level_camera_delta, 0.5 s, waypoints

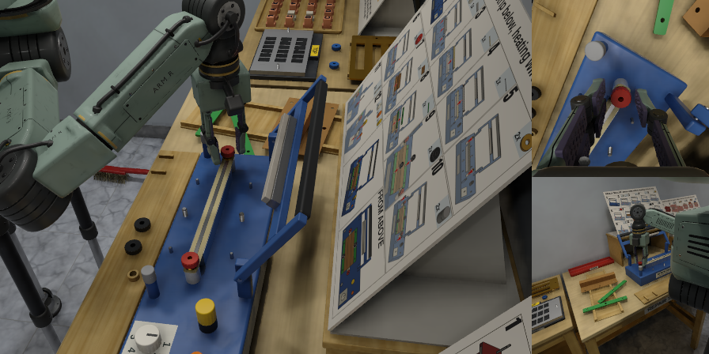R -87 548 740, -1 100 1, 94 0 34, 36. Base. Camera 660, -2 64 77, 100 4 0

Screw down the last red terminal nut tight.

R500500500500499500464 B500500500
